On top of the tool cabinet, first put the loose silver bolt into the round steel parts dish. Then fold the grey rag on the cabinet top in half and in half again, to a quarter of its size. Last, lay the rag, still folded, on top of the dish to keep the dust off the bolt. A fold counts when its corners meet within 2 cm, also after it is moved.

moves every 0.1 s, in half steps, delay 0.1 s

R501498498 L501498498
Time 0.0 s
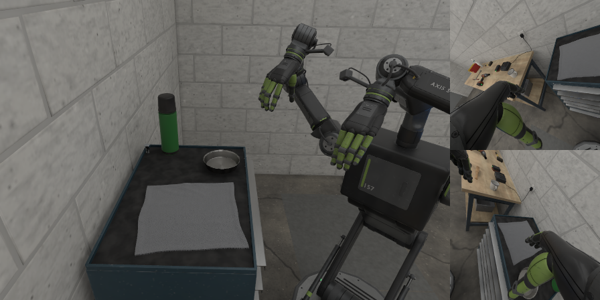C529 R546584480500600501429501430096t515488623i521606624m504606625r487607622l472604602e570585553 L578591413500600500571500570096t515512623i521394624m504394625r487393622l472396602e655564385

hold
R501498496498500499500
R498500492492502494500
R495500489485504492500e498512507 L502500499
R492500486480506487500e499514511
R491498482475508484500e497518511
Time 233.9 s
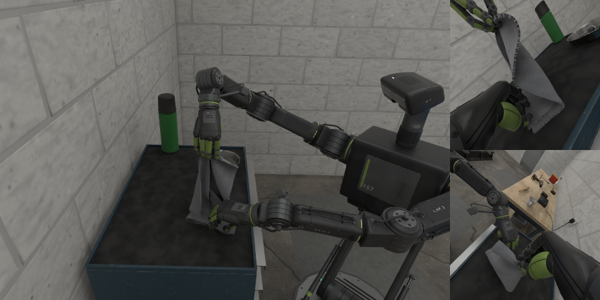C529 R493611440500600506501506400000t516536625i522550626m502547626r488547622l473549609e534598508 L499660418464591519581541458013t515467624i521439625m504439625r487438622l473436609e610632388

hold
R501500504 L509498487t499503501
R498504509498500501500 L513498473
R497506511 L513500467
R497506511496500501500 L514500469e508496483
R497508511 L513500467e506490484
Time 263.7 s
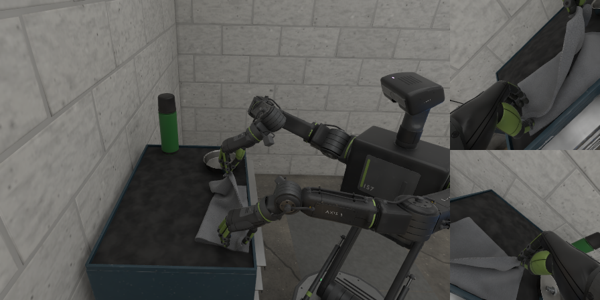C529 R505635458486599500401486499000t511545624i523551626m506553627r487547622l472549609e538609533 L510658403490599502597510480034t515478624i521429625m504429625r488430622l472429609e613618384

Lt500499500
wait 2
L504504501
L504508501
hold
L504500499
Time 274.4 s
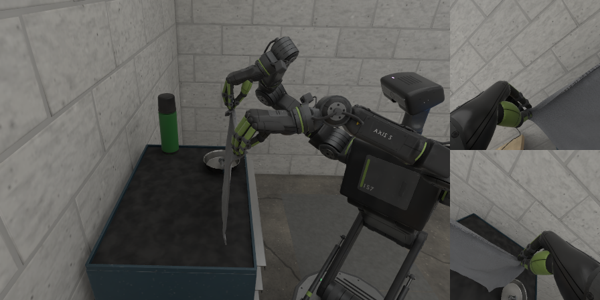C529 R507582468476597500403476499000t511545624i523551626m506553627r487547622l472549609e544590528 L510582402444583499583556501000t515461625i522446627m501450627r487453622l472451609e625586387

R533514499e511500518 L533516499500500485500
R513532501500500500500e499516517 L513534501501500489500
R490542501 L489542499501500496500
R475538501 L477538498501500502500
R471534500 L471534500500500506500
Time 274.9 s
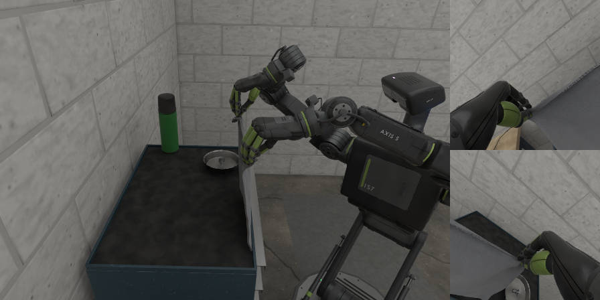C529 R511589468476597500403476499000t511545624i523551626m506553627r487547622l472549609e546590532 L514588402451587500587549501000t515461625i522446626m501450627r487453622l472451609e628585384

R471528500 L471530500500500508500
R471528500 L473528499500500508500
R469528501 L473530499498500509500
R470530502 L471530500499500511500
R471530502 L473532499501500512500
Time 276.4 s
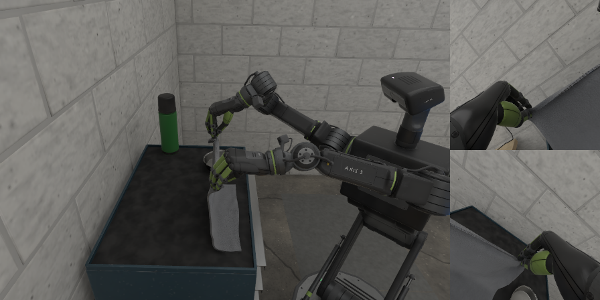C529 R493607468476597500403476499000t511545624i523551626m506553627r487547622l472549609e541602535 L495607402436577500577564501000t515461625i522446627m501450627r487453622l472451609e618600385

hold
hold
hold
hold
hold
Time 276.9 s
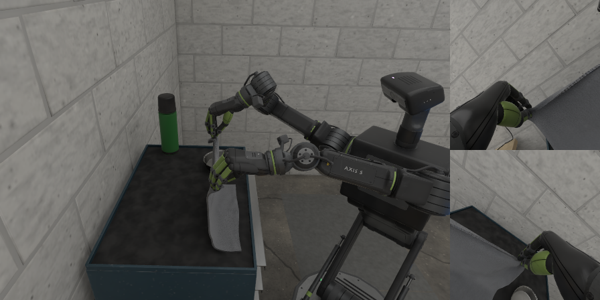C529 R493607468476597500403476499000t511545624i523551626m506553627r487547622l472549609e541602535 L495607402436577500577564501000t515461625i522446627m501450627r487453622l472451609e618600385

hold
hold
hold
hold
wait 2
R484516502501500502500 L488516501498500509500e487528504
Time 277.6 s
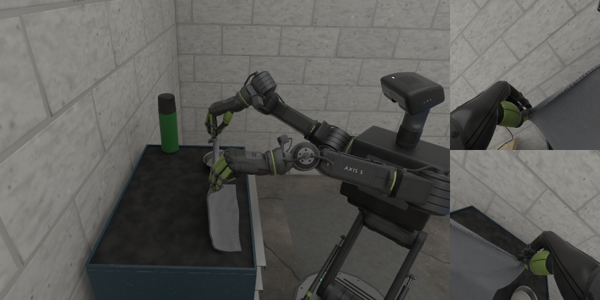C529 R493607468476597500403476499000t511545624i523551626m506553627r487547622l472549609e541602535 L495607402436577500577564501000t515461625i522446627m501450627r487453622l472451609e618600385

R466534505501500504500 L470534504499500517500e476546511
R456542506501500504500 L460546505500500521500e471556516
R454540507500500506500 L462542507500500521500
R458540506500500506500 L468542505500500521500
R462540505500500506500 L474540503500500523500
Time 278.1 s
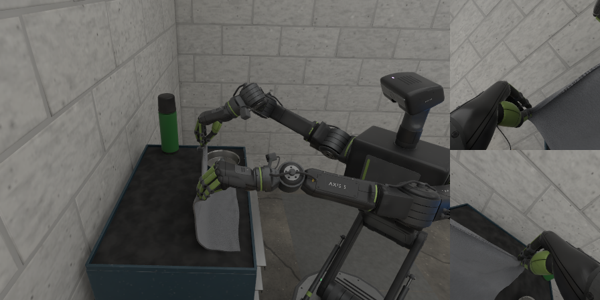C529 R482617469472596500404472499000t511545624i523551626m506553627r487547622l472549609e540607537 L486616403425566499566575500000t516460625i522445627m501450627r487453622l472451609e613610387

R471542502500500508500e501518510 L481542499501500518500
R484546501500500508500 L489544497501500510500
R511542501500500508500 L506542500499500496500e498522501
R537540500500500508500 L523540500498500484500e509482481
R550538500500500508500 L532536497500498477500e514468475
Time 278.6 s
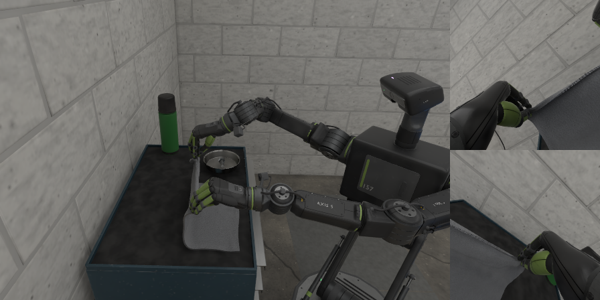C529 R478629469466594500406466499000t511546624i523551626m507553627r487547622l472549609e540613540 L482628403421561499561579500000t516460625i522445627m501450627r487453622l472451609e610626389

R552540500500500506500 L537538498501498475500e514470477
R546544501500500506500t509533482 L537544500500500477500e514484475
R542546501500500506500 L535546498498500480500e512496478
R540546501 L533544499499500482500e511508480
R537544500501500504500 L534542501499500484500e509514481
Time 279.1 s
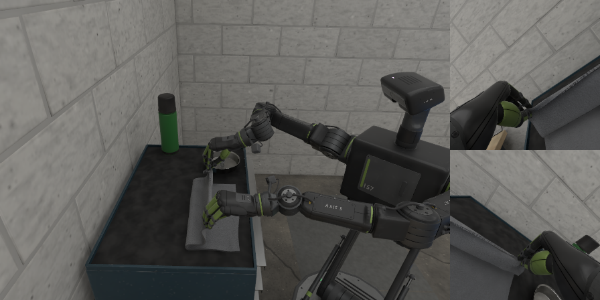C529 R490641469460592499408460499000t511546624i523551626m507553627r487547622l472549609e543620545 L491641403435576499576565501000t516460625i522445627m501450627r487453622l472451609e614621382

R534538501 L531536499501500487500e511514480
R529536500501500504500 L527534499502502491500e504508486
R523534500 L523532500500502492500
R519528501501500502500 L519528501500500494500
R513514501 L513514501
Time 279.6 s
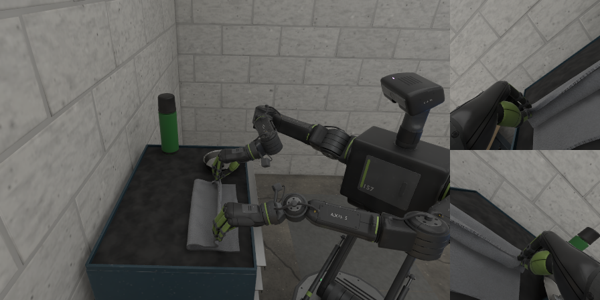C529 R497652469458591500409458499000t511546624i523551626m507553627r487547622l472549609e543624547 L497651403443582499582557500000t516460625i522445627m501450627r487453622l472451609e617624376

R506504500 L506504500499500498500
L504498499
hold
R500492500 L502494499501500502500
R491472498499500498500 L493474498500500506500
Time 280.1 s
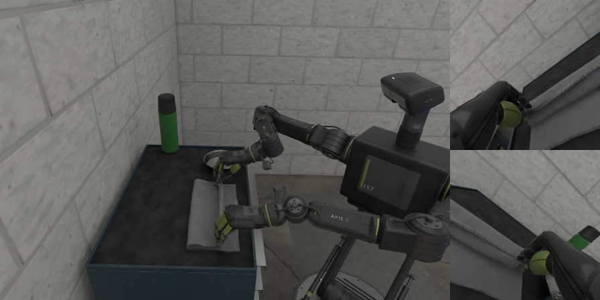C529 R498653470458591500409458499000t511546624i523551626m507553627r487547622l472549609e544625547 L498653403444583499583556501000t516460625i522445627m501450627r487453622l472451609e617625375

R482450497498500494500 L482452497501500510500
R476440496500500492500 L479442498499500513500
R474440497500500494500 L479442498500500515500
R468442497500500494500 L477444498501500518500
R462446498500500494500 L472448498500500521500
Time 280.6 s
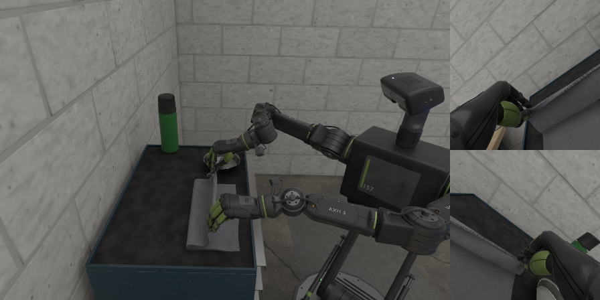C529 R491641469462593500407462499000t511546624i523551626m507553627r487547622l472549609e542621545 L492640403435576499576565500000t516460625i522445627m501450627r487453622l472451609e615623379

R459450501500500494500 L472454498500498523500
R457452502498500494500 L471454500501500525500
R456456500498500494500 L471458500501500527500
R454464501 L473464499499500527500i497524489e477532544
R461484501e496490493 L477484498499498525500e480540547
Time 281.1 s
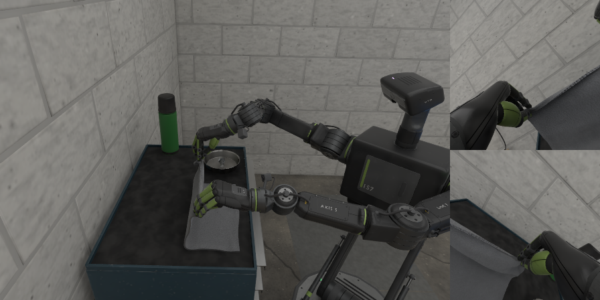C529 R479629468469595499405469499000t511546624i523551626m507553627r487547622l472549609e540615540 L483628402421561499561579501000t516460625i522445627m501450627r487453622l472451609e611627386

R467504501501500504500e498496494 L481502499500500523500e482550553
R488526501502500506500 L494528500501500510500e490546532
R515538502500500508500 L510544499501498496500e505524495
R537546500500500508500 L523542500500500485500
R548544499500502506500 L531542499499500475500
